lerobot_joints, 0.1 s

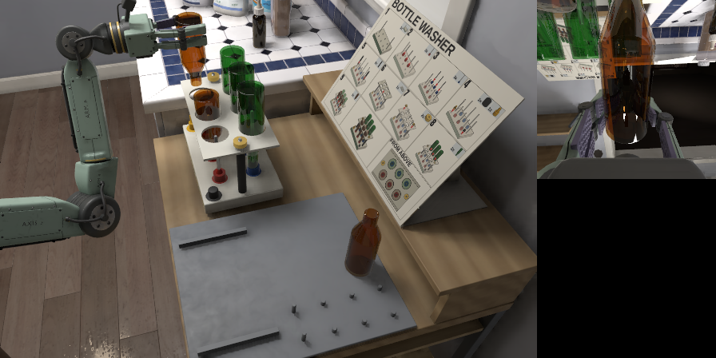R joints -22 51 -26 112 -35 -86 -150, 798 312 1145, 100 1 0, -1 100 4, 56. Torso joints 620. Base. Camera 689 -602 1582, 21 68 -70, 96 -28 1
{"j1.pos": -21.6, "j2.pos": 51.5, "j3.pos": -25.8, "j4.pos": 111.8, "j5.pos": -35.1, "j6.pos": -85.9, "j7.pos": -150.0, "grip.pos": 47, "t1.pos": 620.0, "forward.pos": 0.0, "left.pos": 0.0, "turn_left.pos": 0.0}

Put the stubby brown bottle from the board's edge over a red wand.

{"j1.pos": -21.2, "j2.pos": 50.2, "j3.pos": -27.1, "j4.pos": 111.3, "j5.pos": -35.9, "j6.pos": -85.3, "j7.pos": -150.5, "grip.pos": 38, "t1.pos": 620.0, "forward.pos": -0.1, "left.pos": -0.1, "turn_left.pos": 0.0}
